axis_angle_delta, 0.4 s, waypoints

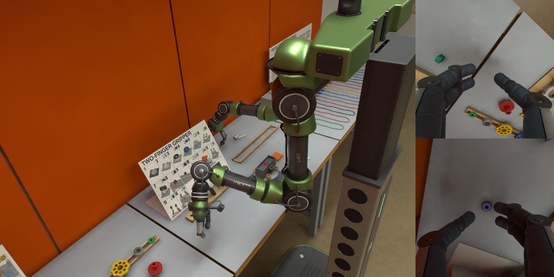R 701 -129 847, 0 0 -100, -86 -51 0, 28, tips 0 -23 146, 12 22 147, -12 22 146. L 304 439 941, 0 0 -100, -50 87 0, 27, tips 0 23 146, 12 -21 147, -12 -22 146. Base. Camera -292 983 1883, 57 -60 -56, -76 -64 -10

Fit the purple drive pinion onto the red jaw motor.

right position: -0.2 -0.1 -3.3; rotation: -0.46 0.89 -0.01 2.5; gripper: 2.9; thumb: 0.0 -0.1 0.0; index: 0.0 0.1 0.0; middle: 0.0 0.0 0.0
left position: 0.0 0.0 -0.1; gripper: 2.7; thumb: 0.0 0.0 0.0; index: 0.0 0.1 0.0; middle: 0.0 0.0 0.0
base: 0.0 0.0 0.0
